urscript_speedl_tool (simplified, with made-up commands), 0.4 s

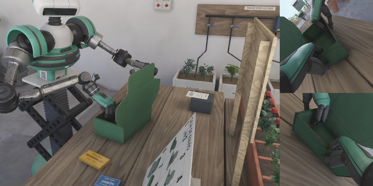R -152 582 1025, 1 100 -1, 96 -1 -27, 0, tips 16 39 124, 21 52 126, 7 49 125, -12 45 121, -28 48 110. L -17 588 1115, -4 100 -7, 51 8 86, 11, tips 16 -41 121, 20 -66 124, 4 -67 123, -12 -67 120, -28 -68 109. Base. Camera 1406, 0 41 91, 100 0 0

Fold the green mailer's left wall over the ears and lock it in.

right: speedl(in_tool([0.000, 0.000, 0.000, 0.00, 0.00, 0.00]), a=5)
right: rq_move(255)
right: set_thumb([0.000, 0.000, 0.000])
right: set_index([0.000, 0.000, 0.000])
right: set_middle([0.000, 0.000, 0.000])
right: set_ring([0.000, 0.000, 0.000])
right: set_little([0.000, 0.000, 0.000])
left: speedl(in_tool([0.000, 0.000, 0.000, 0.00, 0.00, 0.00]), a=5)
left: rq_move(255)
left: set_thumb([0.000, 0.000, 0.000])
left: set_index([0.000, 0.000, 0.000])
left: set_middle([0.000, 0.000, 0.000])
left: set_ring([-0.001, 0.004, 0.000])
left: set_little([0.000, 0.000, 0.000])
set_base([0.000, 0.000, 0.000])
